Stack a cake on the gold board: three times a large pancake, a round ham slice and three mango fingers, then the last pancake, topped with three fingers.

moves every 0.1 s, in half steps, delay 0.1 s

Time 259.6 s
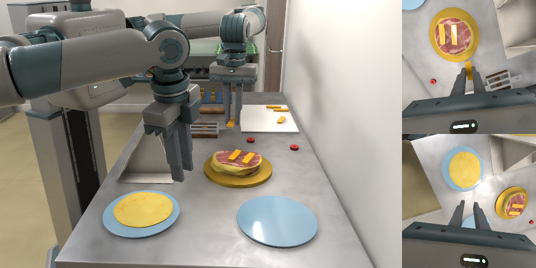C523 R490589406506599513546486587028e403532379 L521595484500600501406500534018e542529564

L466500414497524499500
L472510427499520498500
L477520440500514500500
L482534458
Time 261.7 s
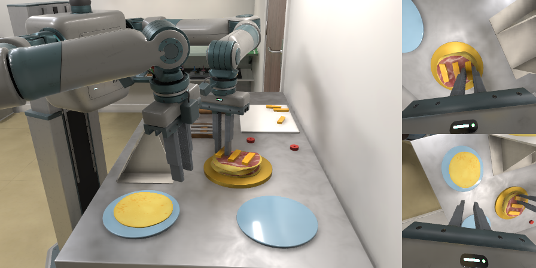C523 R490589406506599513546486587028e403533379 L515607465500600500411500547018e537536547

L500498504500500500514
L499498503500500500506
L499498503500500500496
hold
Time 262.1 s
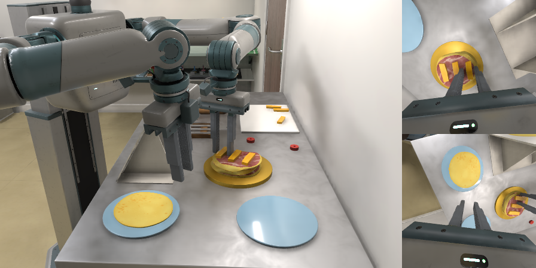C523 R490589406506599513546486587028e403533379 L515607465500600500411500547024e537536547

hold
L499498503498500501495
L499492503
L500482504
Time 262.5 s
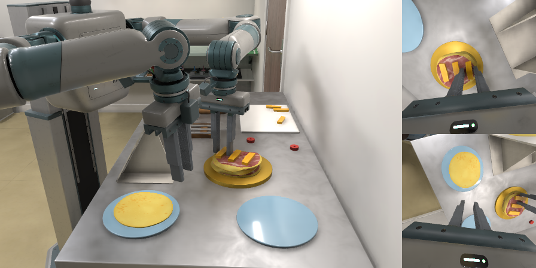C523 R490589406506599513546486587028e403533379 L515607465500600500411500547027e537536547

L499466503
L499448503
L502436510500502500500
L510432524501504497500
